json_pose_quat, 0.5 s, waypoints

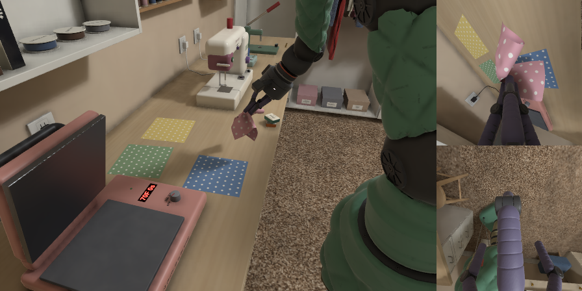R 410 -397 234, 0 0 -100, 0 -100 0, 102. L 547 91 172, 40 42 -81, -56 -59 -58, 4. Camera -76 531 553, 73 -39 -56, -47 -88 0
{"right": {"position": [0.410, -0.397, 0.234], "rotation": [0.001, -1.000, 0.000, 0.001], "gripper": 0.102}, "left": {"position": [0.547, 0.091, 0.172], "rotation": [0.282, -0.886, 0.350, -0.115], "gripper": 0.004}}

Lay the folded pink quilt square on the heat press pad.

{"right": {"rotation": [0.000, -1.000, 0.000, 0.000]}, "left": {"position": [0.477, 0.296, 0.181], "rotation": [0.307, -0.889, 0.322, -0.112], "gripper": 0.000}}
